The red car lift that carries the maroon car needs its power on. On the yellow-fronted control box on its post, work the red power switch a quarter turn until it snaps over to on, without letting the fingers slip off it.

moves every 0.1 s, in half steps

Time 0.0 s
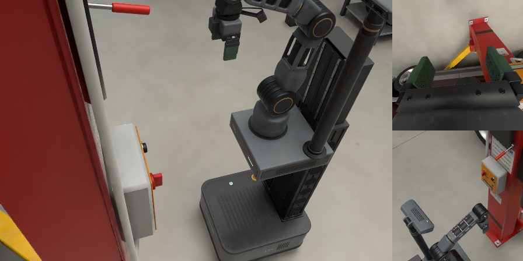C549 R529669477500600500532500405094e600658503

hold
R498500498502498500500
R499500494504496502500
R497500490508492503500
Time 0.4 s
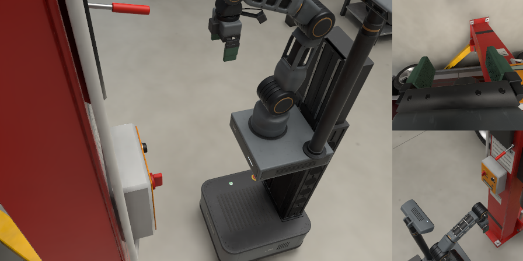C549 R529669476499600502534502406094e599658503

R495502486510488503500
R494506481514486503500
R496508480518484506496
R494508473519478508500
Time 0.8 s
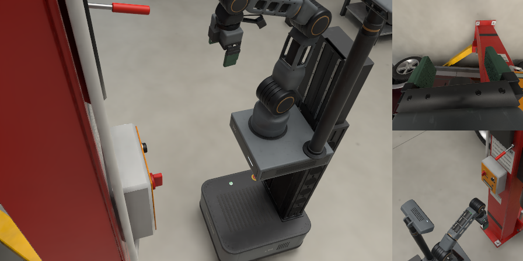C549 R528671471494599514544515412090e597657504

R491508469521474508500
R489508465523474508500
R491508463525474508496
R491506463525474508500
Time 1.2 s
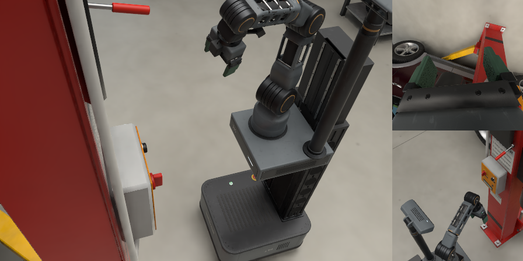C549 R526672465485595528558531424086e591657503

R489506463524476506500
R487506465524474506500
R489508467525474508497
R489508465525474508500
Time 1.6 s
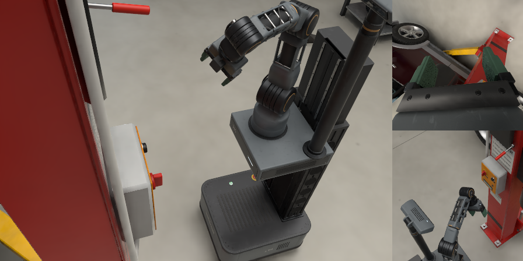C549 R523674456472586543569549447083e586656500

R489506463523474508500
R489506463523474508500
R491506463523474508496
R489508463525474508500
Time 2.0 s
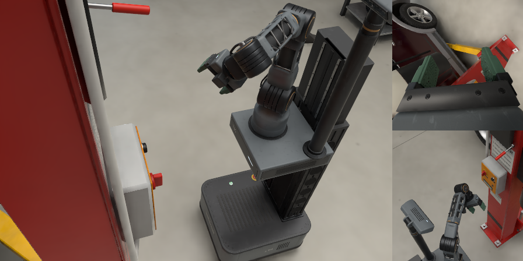C549 R521675448459576550574560469079e583656495

R487510463525474508500
R487506461523474508500
R489504461523474508497
R490504459525474508500
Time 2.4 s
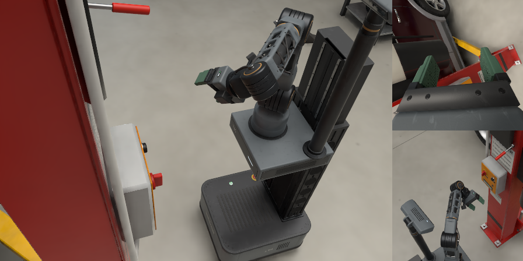C549 R518676439442562554573568500076e581656489

R488506459525474508500
R488506459523474508500
R489506461523474508497
R490508459525474508500
